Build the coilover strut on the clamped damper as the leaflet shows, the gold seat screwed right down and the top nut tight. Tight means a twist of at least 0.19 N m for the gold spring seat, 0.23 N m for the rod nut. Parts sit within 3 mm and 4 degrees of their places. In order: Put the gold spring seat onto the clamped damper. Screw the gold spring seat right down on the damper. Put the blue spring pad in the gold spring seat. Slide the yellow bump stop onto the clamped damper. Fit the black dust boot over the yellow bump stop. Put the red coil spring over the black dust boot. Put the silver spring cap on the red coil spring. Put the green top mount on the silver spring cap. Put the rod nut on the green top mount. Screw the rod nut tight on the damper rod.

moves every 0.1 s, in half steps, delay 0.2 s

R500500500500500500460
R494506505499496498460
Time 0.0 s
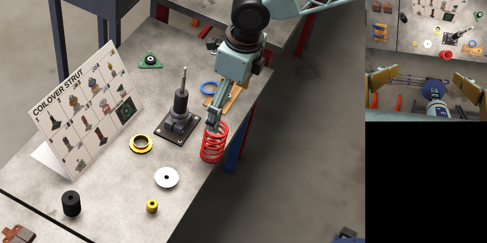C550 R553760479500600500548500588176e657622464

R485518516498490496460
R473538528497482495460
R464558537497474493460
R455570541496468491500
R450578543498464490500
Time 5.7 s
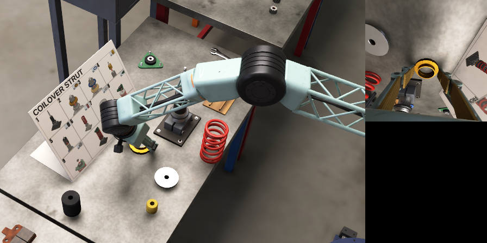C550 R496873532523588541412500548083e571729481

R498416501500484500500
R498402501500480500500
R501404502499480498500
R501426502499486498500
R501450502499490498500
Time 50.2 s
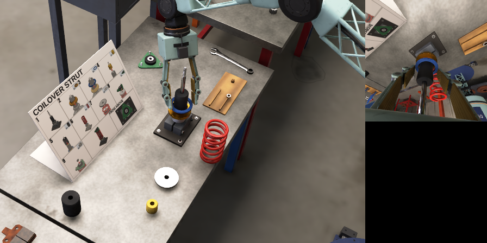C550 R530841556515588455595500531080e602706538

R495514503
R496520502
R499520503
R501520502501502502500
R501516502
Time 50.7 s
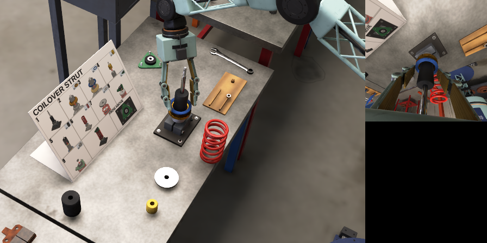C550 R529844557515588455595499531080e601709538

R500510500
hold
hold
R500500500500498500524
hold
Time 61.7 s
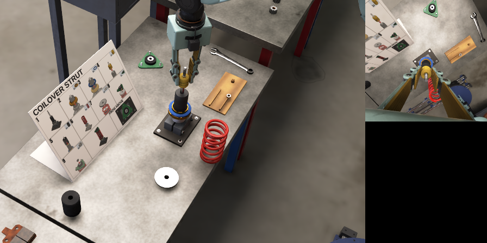C550 R529815557501600499595499531036e616664512

R500528500
R500516500
hold
R500502500
hold
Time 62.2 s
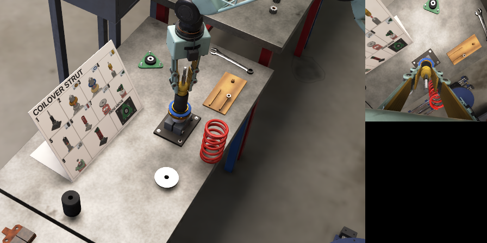C550 R529823557500600500595500531036e613668513

R500502500500500500526
hold
hold
hold
hold
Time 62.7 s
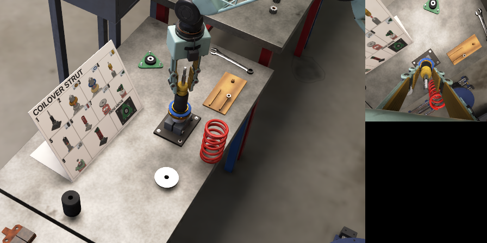C550 R529823557500600500595500531052e613668513

hold
R500496500
R500482500
R502462499
R504430500
R506404499
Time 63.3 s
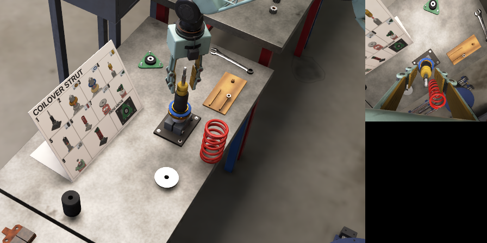C550 R529821557500600500595500531062e614668513

R498388492500498500500
R485388483
R469402466501492497500
R455416450502488499524
R438450429502484499500
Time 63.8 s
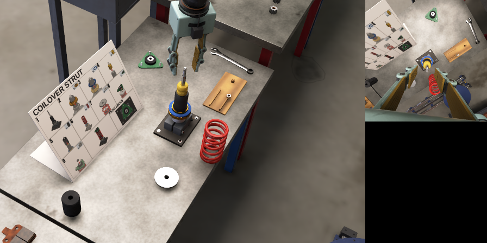C550 R528795555499600501595501532062e622657508

R428482417502480499500
R422518413504480500500
R425540414505480502500
R425552416504480503500
R425556420502480504500
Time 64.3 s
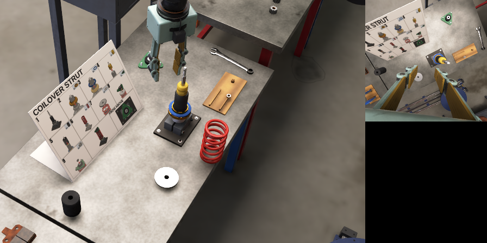C550 R511788536499600504589499546063e616657496

R425554425502480504500
R427552424503480505500
R426554422503480505500
R430558420501480506500
R426556422501480506500
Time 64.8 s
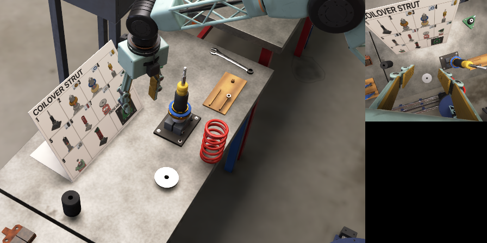C550 R492801516498600506579498561086e601670486

R424550423502482508500
R420548418503482507500
R422554417503480507500
R425554416502480508500
R430554416502480508500
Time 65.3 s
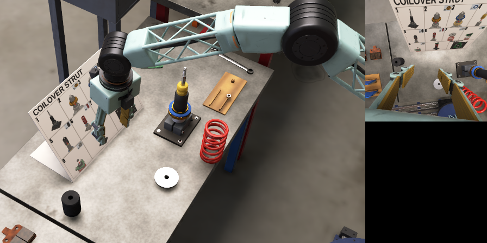C550 R472814495494600508568498574086e588686475

R433556417502480508500
R436564419502480508500
R436570428502480508500
R437574435502478508500
R446582446502478508500
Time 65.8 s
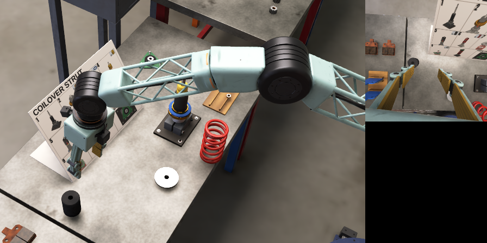C550 R455829474490599508554498584086e577706463

R461582459500480509500
R476568478499484507500
R486550493499490507500
R495526498
hold
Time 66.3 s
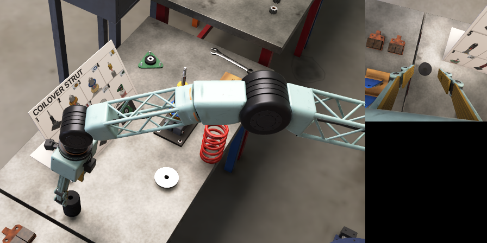C550 R445847464486599507539499592086e569727456

hold
hold
R501516502
R503532501
R500548500
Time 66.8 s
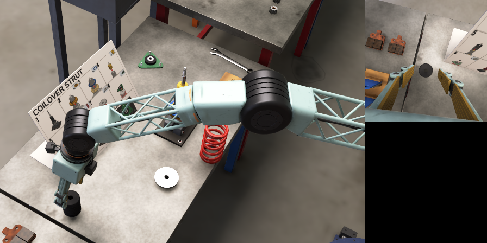C550 R444849463484598507538500592086e569727456

R500550500
R498544501
R500536500
R500520500
hold
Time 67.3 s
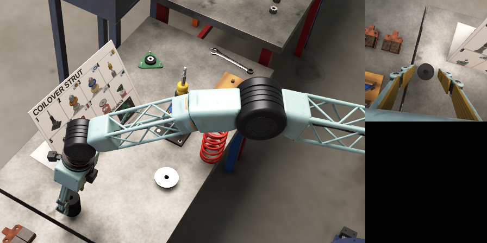C550 R444861464484598507538500592086e568734456

R500498500
R500500500500498500460
R500500500500498500460
R500498500500500500460
R500500500500500500460
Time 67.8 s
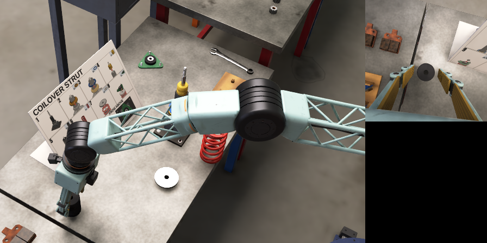C550 R444862464484598507538500593086e567734456

R500502500500500500472
R500500500
hold
hold
R500498500
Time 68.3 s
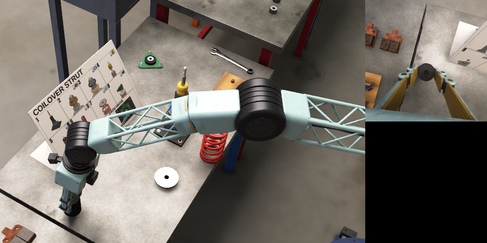C550 R444862464484598507538500593055e568734456

R498488501
R498472501
R501450502
R509436505
R524430518
R537432536
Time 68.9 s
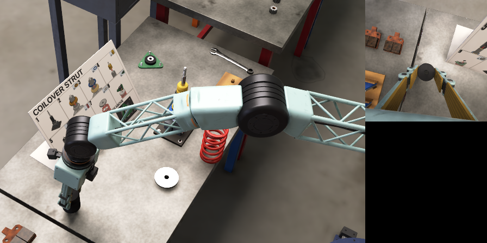C550 R444855464483598507538500593055e568730457

R542440547
R540450548
R530466537
R521480526
R509494514
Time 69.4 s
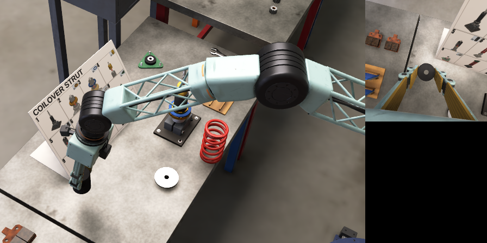C550 R453840473482598506537501593055e575709462

hold
hold
hold
R510488507
R522472519
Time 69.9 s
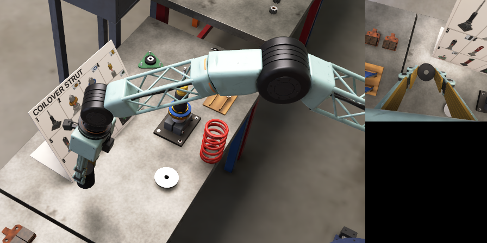C550 R455838476484598507538500593055e576707463

R534450535
R542438551
R551426562
R561420569
R566422571
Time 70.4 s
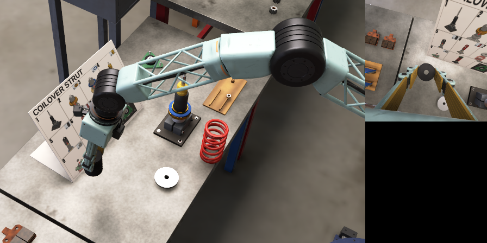C550 R462828484482598507537500593055e582695467

R568430574
R568436574
R569438576
R569442576
R571446577
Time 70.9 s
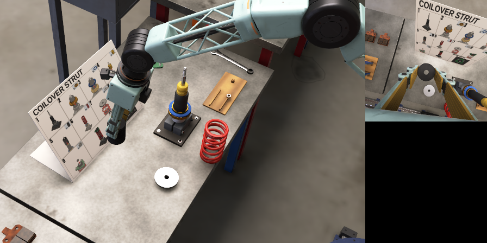C550 R480809502482598506537501593055e597673477

R571450577
R570452575
R568454574
R568452574
R569454578
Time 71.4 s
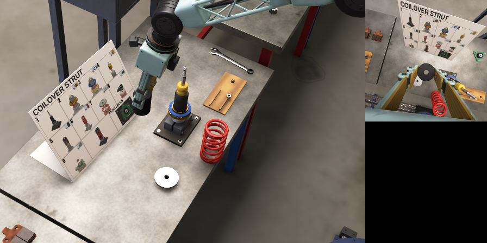C550 R498796522482598506537501593055e612658486

R571454586
R572456588
R572454583
R570460575
R567470568
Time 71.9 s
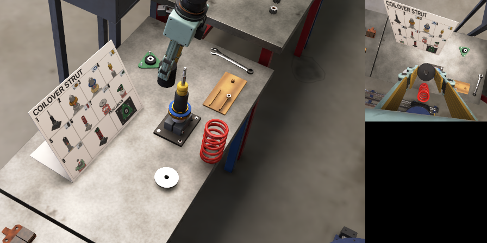C550 R518783545482598506537501593055e629646497

R549510552
R529550535
R510586517
R503590505
R500572500
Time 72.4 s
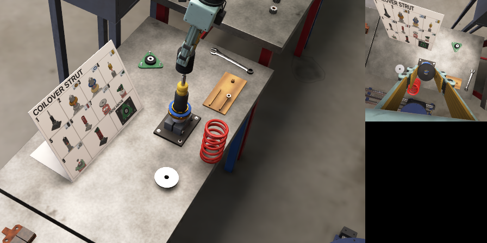C550 R529789556484599506537501593055e633645504

R500550500
R503522501
R500508500
hold
R500500500
